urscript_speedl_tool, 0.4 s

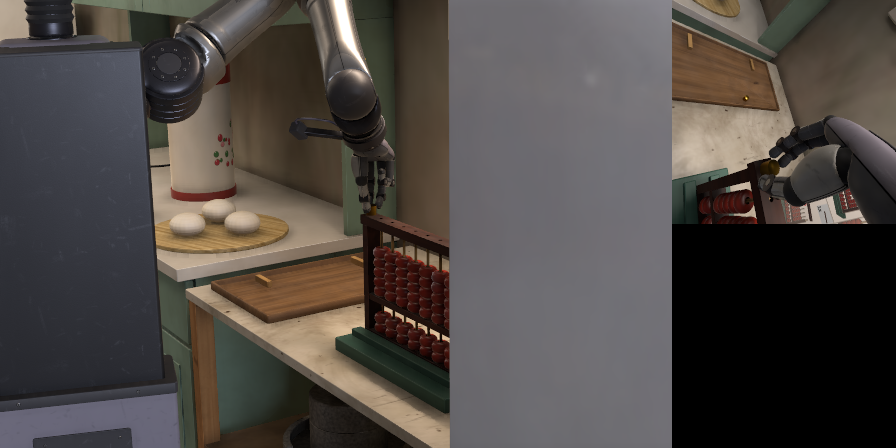R 41 394 1635, 0 100 0, 38 0 93, 19, tips 13 24 105, 20 54 106, 5 55 106, -8 35 52. Base. Camera 628, -1 25 97, 100 3 0

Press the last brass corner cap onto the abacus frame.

speedl(in_tool([0.002, 0.001, -0.001, 0.00, 0.00, 0.00]), a=5)
rq_move(141)
set_thumb([0.000, -0.008, 0.000])
set_index([-0.001, 0.010, 0.000])
set_middle([0.000, 0.008, -0.002])
set_ring([0.001, -0.003, 0.008])
set_base([0.000, 0.000, 0.000])
